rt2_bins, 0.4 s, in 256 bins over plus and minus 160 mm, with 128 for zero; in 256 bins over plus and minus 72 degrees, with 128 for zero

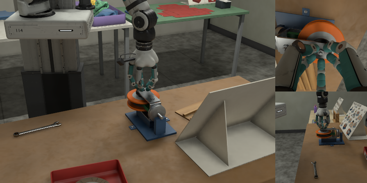R 331 438 134, 0 0 -100, -92 39 0, 24, tips 0 -20 146, 19 -6 147, 12 16 147, -11 16 146, -19 -6 147. Camera 1439 381 664, -89 3 -45, 3 100 1

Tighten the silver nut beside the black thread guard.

0 128 128 128 128 128 207 216 128 128 128 128 128 128 128 128 128 128 128 128 128 128 128
